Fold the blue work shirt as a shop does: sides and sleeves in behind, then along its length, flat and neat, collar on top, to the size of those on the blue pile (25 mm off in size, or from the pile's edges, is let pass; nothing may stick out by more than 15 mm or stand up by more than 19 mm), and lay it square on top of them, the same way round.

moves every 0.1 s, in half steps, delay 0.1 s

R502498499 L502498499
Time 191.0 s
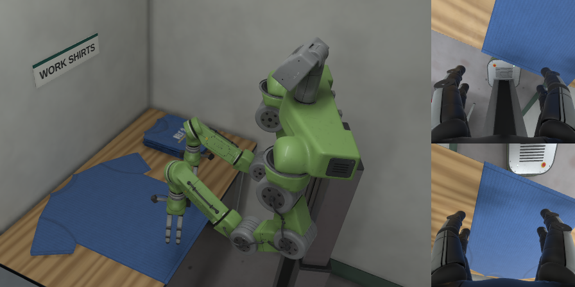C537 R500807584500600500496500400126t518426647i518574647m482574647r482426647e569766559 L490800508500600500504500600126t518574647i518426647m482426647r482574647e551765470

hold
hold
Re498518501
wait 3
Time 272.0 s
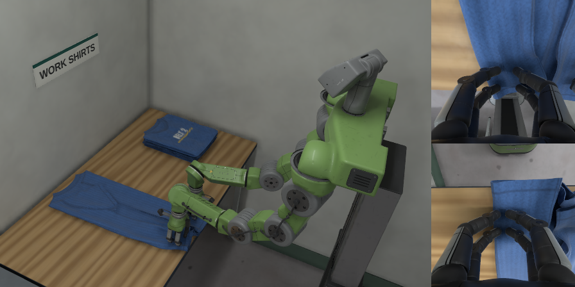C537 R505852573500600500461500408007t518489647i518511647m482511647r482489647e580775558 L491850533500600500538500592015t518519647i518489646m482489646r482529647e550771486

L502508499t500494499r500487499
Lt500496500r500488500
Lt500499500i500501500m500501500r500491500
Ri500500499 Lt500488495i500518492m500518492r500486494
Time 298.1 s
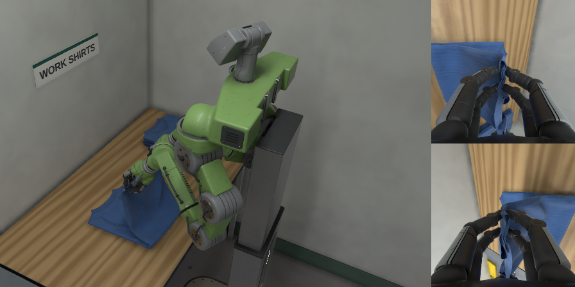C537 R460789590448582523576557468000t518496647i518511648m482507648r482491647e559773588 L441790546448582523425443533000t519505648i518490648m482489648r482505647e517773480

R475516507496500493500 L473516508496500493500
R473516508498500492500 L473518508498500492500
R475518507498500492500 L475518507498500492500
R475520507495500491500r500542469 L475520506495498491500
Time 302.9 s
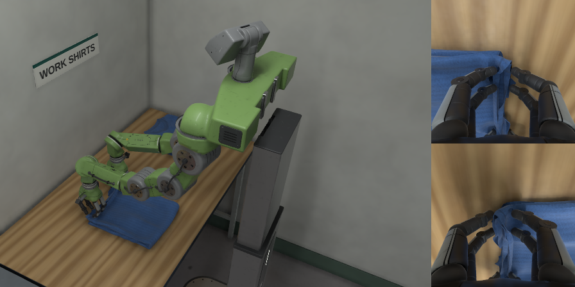C537 R416847607500600499592500461021t518481646i518517645m482519645r482482645e490765594 L397847563500600500408500539010t518515643i518489643m482488643r482512643e460765522

R493482504504500505500t500509497i500487496m500488496r500512496 L494482502502500506500t500507503i500488504m500489504r500511504
R498478501504500505500t500503500i500497500m500497500r500503500 L498478501502500506500
R502476499t500499502i500503502m500501502r500498502 L500478500
R502478499t500498502i500504503m500502502r500497503 L502478499r500506501
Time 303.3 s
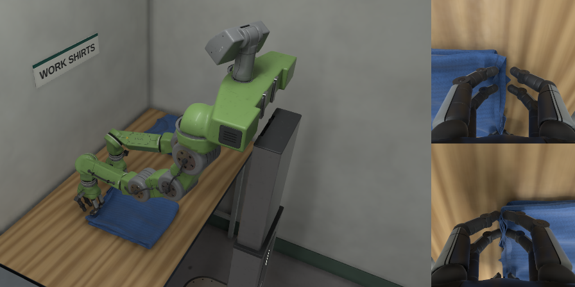C537 R414843608497600501592503461004t518488644i518508643m482511643r482490643e491765594 L396843564497600502408497539026t518522646i518479646m482480646r482521646e462766522

R502480499m500502501r500497502 L502480499
R502480499t500499501i500503502m500502501 L502482499
R504482499m500502501 L504480499
R504480499t500499501i500502501m500502501r500498501 L505480496
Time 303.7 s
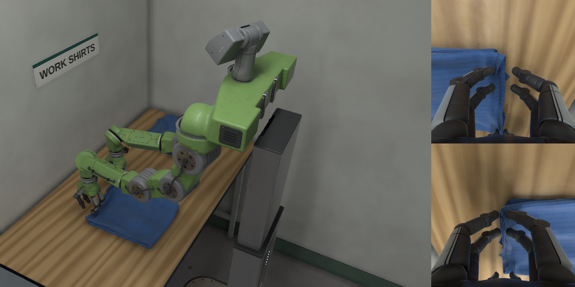C537 R414839608497600501592503461010t518486646i518512645m482513645r482488645e492765594 L396839564497600502408497539029t518522646i518477647m482478647r482522646e463766521

R506480498 L507482496
R508482498t500493501i500509502m500507502r500492502 L506480498
R508484498t500492500i500510501m500509501r500491501 L508482498
R508484498 L507482496
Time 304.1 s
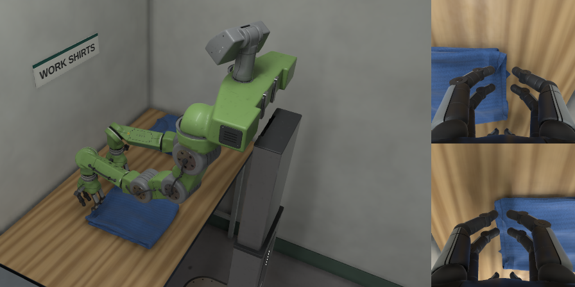C537 R415835607497600501592503461021t518481647i518518647m482518647r482482647e493765593 L397835563497600502408497539029t518522646i518477647m482478647r482522646e464766520

R509484495t500497500 L509486495
R511484495 L510486497
R510486497 L510486497
R510488497 L509488495
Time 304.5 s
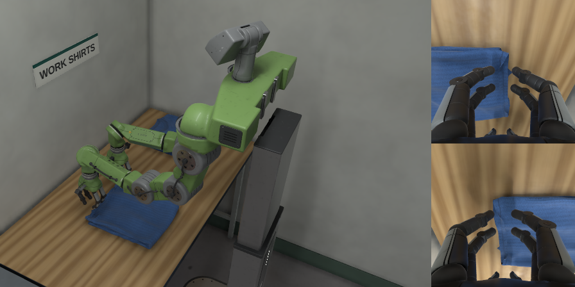C537 R417832607497600501592503461029t518478646i518522647m482523646r482478647e495766593 L398832563497600502408497539029t518522646i518477647m482478647r482522646e465766519

L507494496
L504496499
hold
hold
